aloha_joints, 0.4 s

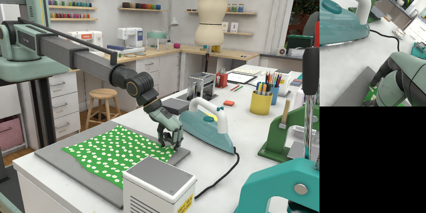R joints 2 82 212 197 11 -47 -19, 957 9 27, 0 0 -100, 98 20 0, 19, tips 15 22 125, 15 69 126, 6 43 74, -10 40 66. Torso joints 627. Camera 1362 -622 450, -55 76 -35, 80 59 3
[0.034, 1.438, 0.212, 0.197, 0.194, -0.814, -0.327, 0.20, 0.015, 0.022, 0.125, 0.015, 0.069, 0.126, 0.006, 0.043, 0.074, -0.010, 0.040, 0.066, 0.627]

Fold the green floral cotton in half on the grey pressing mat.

[0.036, 1.436, 0.210, 0.195, 0.196, -0.812, -0.331, 0.07, 0.015, 0.031, 0.124, 0.015, 0.060, 0.125, 0.006, 0.044, 0.075, -0.010, 0.040, 0.066, 0.627]
